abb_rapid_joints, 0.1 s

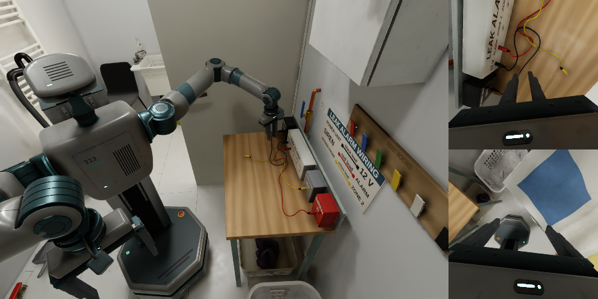R joints 115 30 -89 108 -65 95 -100, 512 -101 349, 0 0 -100, 0 -100 0, 128. L joints 74 115 -86 109 86 -77 -15, 252 743 111, 0 12 -99, -18 -98 -12, 28. Torso joints 622. Base. Camera 816 -8 848, -60 44 -66, 65 76 -8
T_ROB_R: MoveAbsJ [115.2,30.0,-89.5,108.3,-65.1,95.4,-100.4], vmax, fine, tool0;
T_ROB_R: g_MoveTo 128.0;
T_ROB_L: MoveAbsJ [74.2,114.8,-86.5,108.7,85.7,-76.9,-15.2], vmax, fine, tool0;
T_ROB_L: g_MoveTo 27.8;
Set_torso [622.3];
Set_base [0.0,0.0,0.0];

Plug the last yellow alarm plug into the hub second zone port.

T_ROB_L: MoveAbsJ [73.0,114.9,-85.9,110.3,86.7,-77.9,-26.1], vmax, fine, tool0;
